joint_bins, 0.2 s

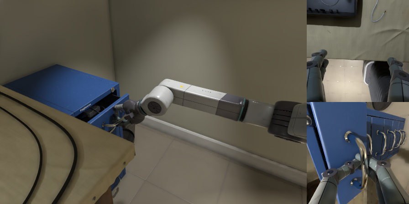R joints 39 52 -8 90 -133 40 8, 793 -452 545, 79 0 -62, -62 0 -79, 0, tips 0 -2 142, 12 3 146, -12 3 146. L joints 19 119 18 108 -62 86 -65, 567 362 823, 0 0 -100, 0 -100 0, 126, tips 0 75 145, 12 -74 147, -12 -74 147. Torso joints 8. Camera 366 40 1043, 39 -74 -55, -87 -49 3

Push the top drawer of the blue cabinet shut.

140 122 123 117 128 129 122 0 128 130 127 128 127 128 128 127 127 128 128 128 128 128 128 128 255 128 128 128 128 128 128 128 128 128 128
